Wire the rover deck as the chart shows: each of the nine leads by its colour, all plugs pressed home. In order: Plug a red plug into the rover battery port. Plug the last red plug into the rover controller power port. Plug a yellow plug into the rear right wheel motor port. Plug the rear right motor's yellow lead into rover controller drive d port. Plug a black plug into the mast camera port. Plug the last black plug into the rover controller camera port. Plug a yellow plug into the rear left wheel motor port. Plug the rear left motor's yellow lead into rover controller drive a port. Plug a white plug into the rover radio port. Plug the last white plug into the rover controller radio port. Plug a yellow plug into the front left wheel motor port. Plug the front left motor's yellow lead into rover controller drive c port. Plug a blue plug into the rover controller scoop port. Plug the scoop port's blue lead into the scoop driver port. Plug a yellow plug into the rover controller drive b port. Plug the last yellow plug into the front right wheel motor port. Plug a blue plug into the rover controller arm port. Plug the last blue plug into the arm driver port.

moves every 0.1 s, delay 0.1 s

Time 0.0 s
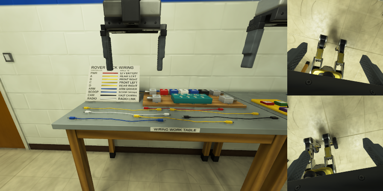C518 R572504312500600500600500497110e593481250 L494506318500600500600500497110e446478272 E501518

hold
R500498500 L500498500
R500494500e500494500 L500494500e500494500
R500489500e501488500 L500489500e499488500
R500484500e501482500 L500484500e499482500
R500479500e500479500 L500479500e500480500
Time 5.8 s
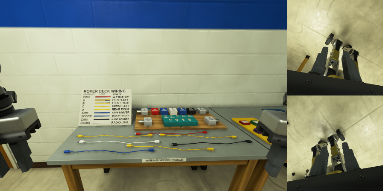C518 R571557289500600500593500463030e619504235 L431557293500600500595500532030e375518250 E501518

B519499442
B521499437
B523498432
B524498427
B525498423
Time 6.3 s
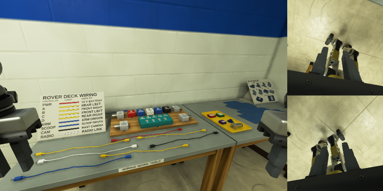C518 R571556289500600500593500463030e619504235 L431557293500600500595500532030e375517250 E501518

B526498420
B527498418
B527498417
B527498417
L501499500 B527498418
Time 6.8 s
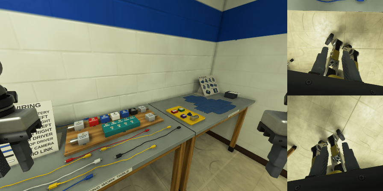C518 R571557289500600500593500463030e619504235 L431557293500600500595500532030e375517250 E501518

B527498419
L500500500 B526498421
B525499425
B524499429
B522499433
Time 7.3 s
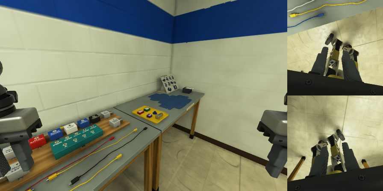C518 R571557289500600500593500463030e619504235 L431557293500600500595500532030e375517250 E501518

B520498438
B518499445
B516499452
B514500459
B511500467
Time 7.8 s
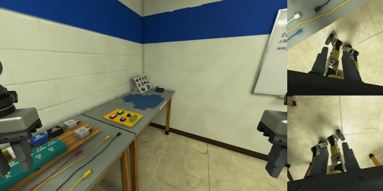C518 R571557289500600500593500463030e619504235 L431557293500600500595500532030e375517250 E501518

R500500500 L500500499 B508500475
B506500483
R499500500 L499499499 B503500491
R499500501 B502500500
B504500509
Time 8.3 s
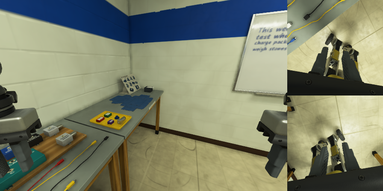C518 R571557289500600500593500463030e619504235 L431557293500600500595500532030e375517250 E501518

B509500517
L500501501 B514500525
L499501501 B518500534
R499500501 B522501542
B526501549
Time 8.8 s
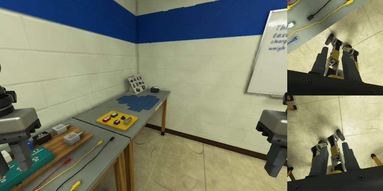C518 R571557289500600500593500463030e619504235 L431557293500600500595500532030e375518250 E501518

B530502555
L500500500 B533502562
B535502568
B537502572
B540503575
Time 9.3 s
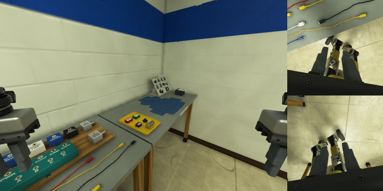C518 R571557289500600500593500463030e619503235 L431557293500600500595500532030e375518250 E501518

B542503579
R499500501 B543503581
R499500500500499500500 B543503582
B543504583
B543504582
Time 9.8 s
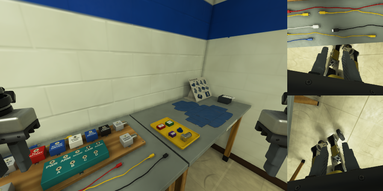C518 R570557289500600500593500464030e618503236 L431556293500600500595500532030e375518249 E501518

L499501500 B542503581
B541503578
B539503575
B537502571
B534502566
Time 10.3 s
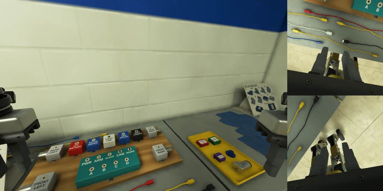C518 R570557289500600500593500464030e618503236 L431557293500600500595500532030e375518249 E501518

B531502560
B528502553
B525501547
B521500540
R501500499 L501499500 B517500532
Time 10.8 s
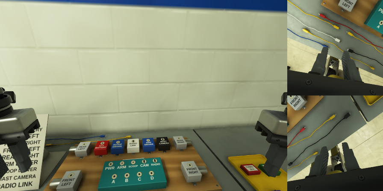C518 R570557289500600500593500464030e619503235 L431557293501600500595500532030e375518249 E501518

B512500523
B507500514
R501500499500501500500 L501500500 B503500506
hold
L500500500
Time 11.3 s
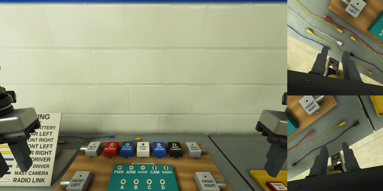C518 R571557289500600500593500463030e619504235 L431557293500600500595500532030e375518250 E501518

hold
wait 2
E500501
E499516
E498544
E497578
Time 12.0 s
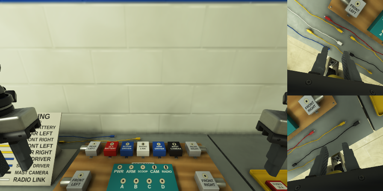C519 R571556289500600500593500463030e619503235 L431556293500600500595500532030e375517250 E501519

E497602
E497608
E497594
E498563
hold
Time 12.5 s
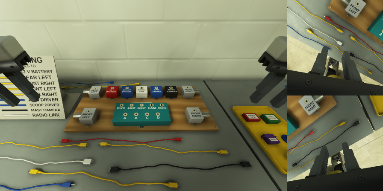C546 R570546294500600500594500465030e619493241 L430546295500600500594500533030e375507251 E500547

hold
hold
hold
hold
hold
L512508496496494498500
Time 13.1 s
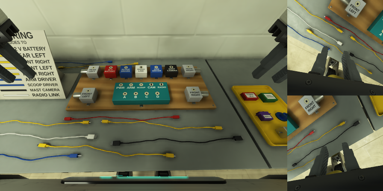C553 R569544295500600500594500465030e619491243 L429544296500600500594500534030e375505252 E500553

L524516491493488497500
L530519490491485496500
L531519490491484495500
L532519491492484495500
L533519492492485494500e509491515
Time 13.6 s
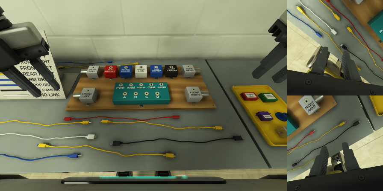C553 R569544295500600500594500465030e619491243 L443552292508599487584500555030e378501258 E500553

L534519493492485493500
L535519494493484493500
L535519495493484492500
L536519496494485492500
L536519497494485492500
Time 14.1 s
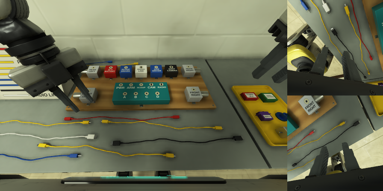C553 R569544295500600500594500465030e619491243 L461563288525594478565501576030e383498268 E500553

L537518499495484491500e509508520
L537518500496484490500
L536518501496484490500
L536518503496484490500
L537518505497485490500
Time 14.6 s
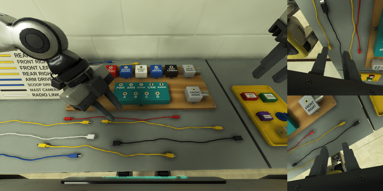C553 R569544295500600500594500465030e619491243 L481573288546587480540500592030e390501279 E500553

L536518506498485490500
L535518507498484490500e528494522
L530515506499486491500e534484519
L525512506500489493500e541475516
L522510505500491494500e558460512
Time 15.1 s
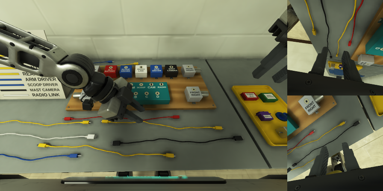C553 R569544295500600500594500465030e619491243 L499582290563577491514500599030e403499291 E500553

L517508504499493494500e554469508
L513506506500493495500e531490506
L511506506501493496500e518501507
L510507505501494497500e518502507
L511506504501495497500
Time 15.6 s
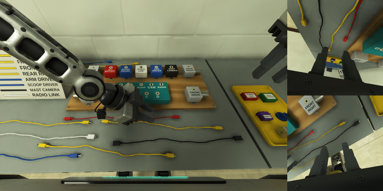C553 R570544295500600500594500465030e619491243 L508586293571571499501500600030e425489296 E500553

L513507504500494496500
L519512507500490493500e526516513
L525518511501486491500e531525518
L528520513502485491500
L526519512502487492500
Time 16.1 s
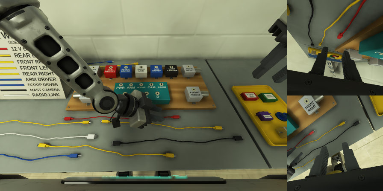C553 R569544295500600500594500465030e619491243 L518593297577562514483500598030e438496302 E500553

L521518508501492495500
L514516504
L507510502
hold
hold
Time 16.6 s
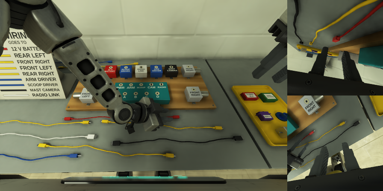C553 R569544295500600500594500465030e619491243 L526601300579557522473500596030e448508307 E500553

L502501500
L512508503
L521515506
L522518506
L519517505e509522503
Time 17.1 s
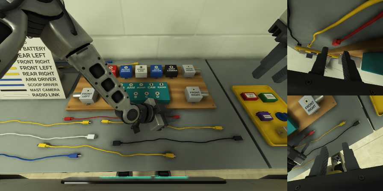C553 R569544295500600500594500465030e619491243 L532605302579557522473500596030e452512307 E500553

L512514503
L506510502
L503505501
L501502500
hold
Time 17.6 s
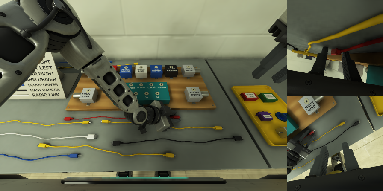C553 R569544295500600500594500465030e619491243 L537611303579557522473500596030e455520308 E500553

L500501500500500500470
hold
hold
hold
hold
hold
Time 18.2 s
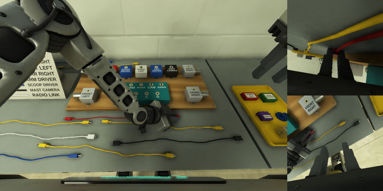C553 R569544295500600500594500465030e619491243 L537611303579557522473500596011e455520308 E500553

L496485498499501504500
L491469497498503508500
L488460500497505513500
L485459504496506516500
L483460508496506518500
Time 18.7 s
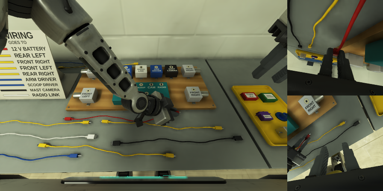C553 R569544295500600500594500465030e619491243 L533598303571568516478500598011e455503304 E500553

L480462512496506518500
L475467517496506518500e484465477
L470473522497506518500e475482489
L465483528498506519500e472497500
L462491531499506519500e475508507
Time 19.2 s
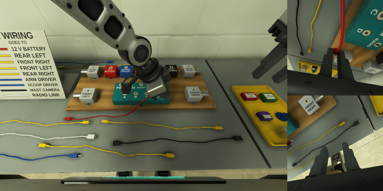C553 R569544295500600500594500465030e619491243 L519580311546589505489500599011e449480291 E500553

L460498532499506519500e480514511
L460501533499506519500e483518513
L459502534499506519500e488519513
L458502535500506519500e493519511
L459501535500506519500e496519511
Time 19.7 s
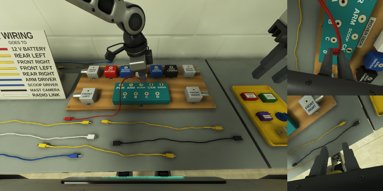C553 R569544295500600500594500465030e619491243 L498579330513599500501500600011e438487297 E500553

L459500536501506518500e497522512
L459500537502506518500e498523512
L459500538502507519500e500526512
L460499539502507519500e504525511
L461500540502506519500e509525510
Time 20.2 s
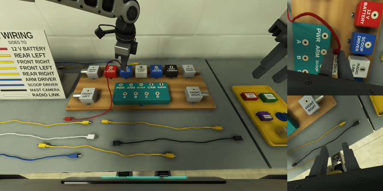C553 R569544295500600500594500465030e619491243 L475579350479598502512500599011e436499303 E500553

L462500540503506519500e511524508
L463502540504507518500e512525508
L468510537504507517500e514530508
L475519531504506515500e515533507
L487524518503504510500e511530505
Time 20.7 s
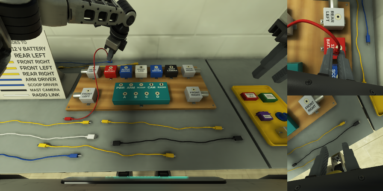C553 R569544295500600500594500465030e619491243 L456581370449586511522501598011e441513308 E500553

L497523507
L501515501
L501506500
hold
hold
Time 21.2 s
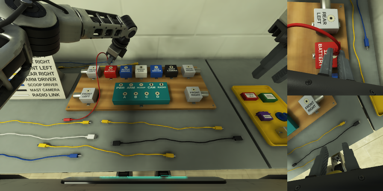C553 R569544295500600500594500465030e619491243 L453589373445582514525500597011e444523309 E500553

hold
hold
hold
L501505500
L501510500
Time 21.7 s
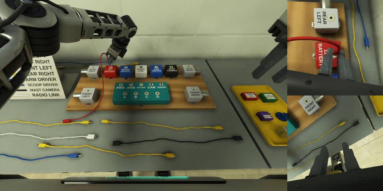C553 R569544295500600500594500465030e619491243 L454589373445582514525500597011e444523309 E500553

L501510500
L500507500
L500506500
L500508500
hold
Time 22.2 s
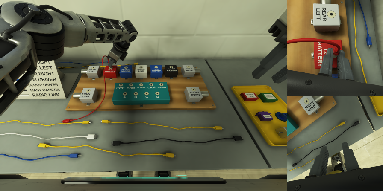C553 R569544295500600500594500465030e619491243 L454593374445582514525500597011e445526309 E500553

hold
hold
L500508500
L500511500
L500513500
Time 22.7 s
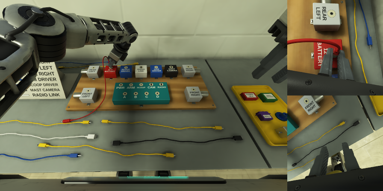C553 R569544295500600500594500465030e619491243 L454594374444582514524500597011e446526310 E500553

L500515500
hold
hold
hold
L500505500
L501500500
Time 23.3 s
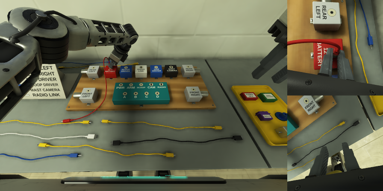C553 R569544295500600500594500465030e619491243 L454595374444581515524499597011e446528310 E500553

L501498500
hold
hold
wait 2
L501498500500500500511
hold
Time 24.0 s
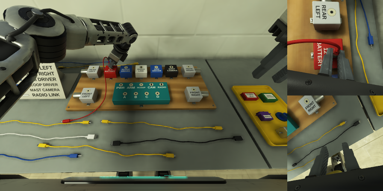C553 R569544295500600500594500465030e619491243 L454595373445582514525500597011e445527309 E500553

hold
hold
L501499499
L509487497
L519472495
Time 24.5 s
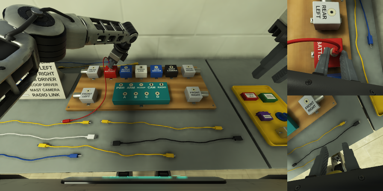C553 R569544295500600500594500465030e619491243 L455594373445582514525500597022e446527309 E500553

L526461493e513477498
L529458493
L528460493499503499500
L526466494499507496500
L521474494498512494500
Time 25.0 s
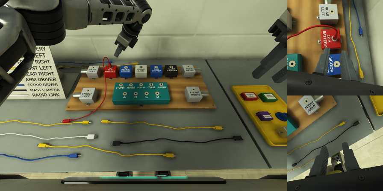C553 R569544295500600500594500465030e619491243 L469573370447583515528500596022e451516308 E500553

L517482494497515493500
L514487491496516492500
L511490487496517492500e476484496
L507493484495517492500e473486495
L504496483495517493500e472491495
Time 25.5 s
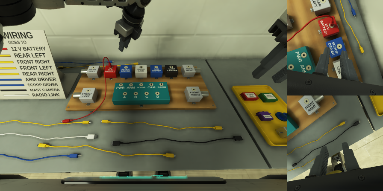C553 R569544295500600500594500465030e619491243 L477565364464590523555500584022e443507306 E500553

L502499482494517493500e471495495
L501500480493516493500
L500500479493516494500
L500500479493517494508
L499501478493517494500
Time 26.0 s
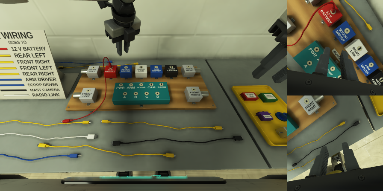C553 R569544295500600500594500465030e619491243 L478564354483596521578500563022e428504304 E500553

L498501476492516495500
L497501475492516496500
L497501475491517497500
L496500474491517497500e484502494
L494500474491516497500e484501493
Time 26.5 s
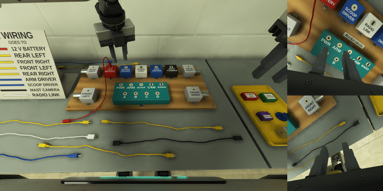C553 R569544295500600500594500465030e619491243 L476564341496599510594500535030e416506301 E500553

L493500474491516497500
L492500473491517498500
L491500472491517499500
L490500472491516500500
L489500473491516500500
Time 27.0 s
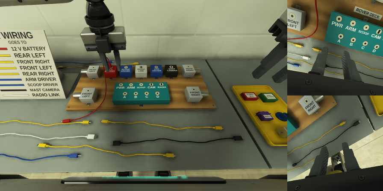C553 R569544295500600500594500465030e619491243 L472564326500600494600500504030e408508297 E500553

L487500473491517501500
L486500473491517501500
L485500473491517502500e492501495
L484500474491517503500e493499495
L483499475491516503500e493500495
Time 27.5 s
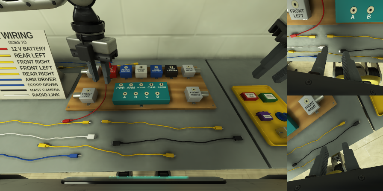C553 R569544295500600500594500465030e619491243 L465564311494597479596500473030e402510294 E500553

L482500476491516503500
L481501477492517504500
L481503477492517505500
L481505479492517505500e496497496
L480508482492516505500e498493496
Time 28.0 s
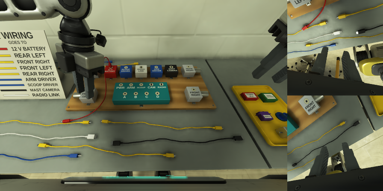C553 R569544295500600500594500465030e619491243 L455565299479592468583500444030e399511292 E500553

L480510484493516506500e500490497
L481513487494517506500e504488499
L483515490494517507500e509489503
L484516493494517507500e509496506
L484518496495517507500e509504508
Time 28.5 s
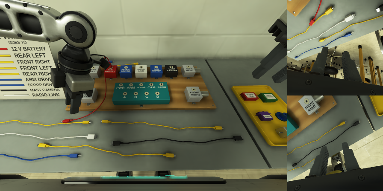C553 R569544295500600500594500465030e619491243 L444572291458585467562500421030e400506291 E500553

L485519498496517507500
L486519501496516508500
L487519503496516509500
L487519504497517508500
L487519505498517508500
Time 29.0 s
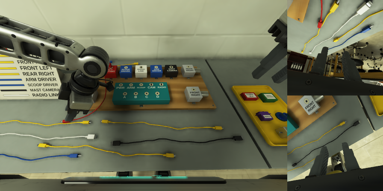C553 R569544295500600500594500465030e619491243 L436582291437574477534500406030e405510296 E500553

L488518507498517508500
L489518508498517509500
L489519509499517509500
L490520510500517509500
L491520509500516508500
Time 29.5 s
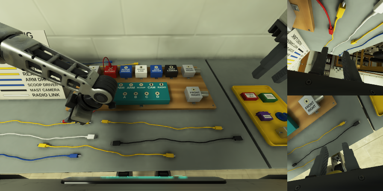C553 R569544295500600500594500465030e619491243 L430592296422562498503500400030e413517302 E500553

L490520506500510505500
L490519503e503508502
L493512500e500505500
hold
hold
